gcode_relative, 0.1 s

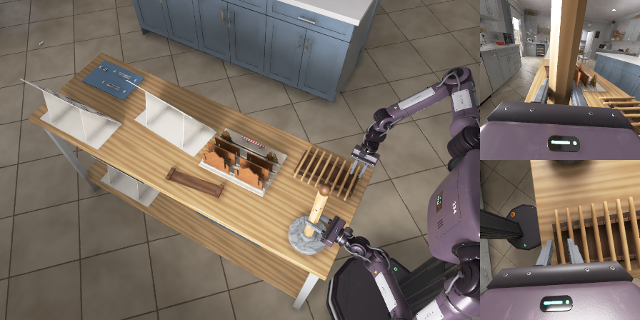R 334 -315 970, 12 43 -90, 95 -31 -2, 29. L 501 -13 1042, 94 -35 0, -35 -94 0, 38. Base. Camera 599 615 2375, 16 -52 -84, -96 -26 -2

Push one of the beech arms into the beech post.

T1 G91 G1 X-0.8 Y-3.4 Z-10.5 A0.5 B-0.1 C1.0 S32.0
T2 G91 G1 X0.0 Y0.0 Z0.0 A0.0 B0.0 C0.0 S27.8
